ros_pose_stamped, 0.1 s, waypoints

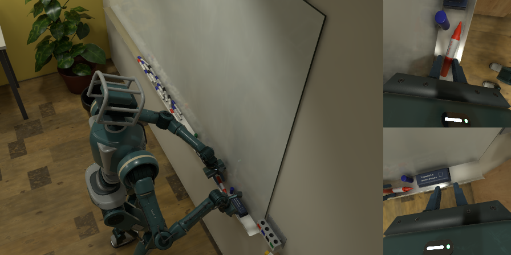R 456 -418 853, 56 -1 -83, 0 -100 0, 31. L 502 -192 783, 28 -31 -91, -96 0 -29, 25. Base. Camera -232 -1250 2519, 32 62 -72, 90 -44 2
right_pose: {position: {x: 0.4561, y: -0.4177, z: 0.8532}, orientation: {x: 0.957, y: -0.002, z: 0.291, w: 0.002}}
right_gripper: {position: 0.0307}
left_pose: {position: {x: 0.5023, y: -0.1919, z: 0.7830}, orientation: {x: 0.672, y: -0.709, z: 0.213, w: 0.007}}
left_gripper: {position: 0.0251}
base: {forward: 0.0000, left: 0.0000, turn_left: 0.000}

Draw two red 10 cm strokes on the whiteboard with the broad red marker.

right_pose: {position: {x: 0.4559, y: -0.4176, z: 0.8529}, orientation: {x: 0.956, y: 0.001, z: 0.295, w: 0.003}}
left_pose: {position: {x: 0.5052, y: -0.1921, z: 0.7790}, orientation: {x: 0.673, y: -0.709, z: 0.211, w: 0.007}}
left_gripper: {position: 0.0253}
base: {forward: -0.0004, left: 0.0005, turn_left: 0.000}
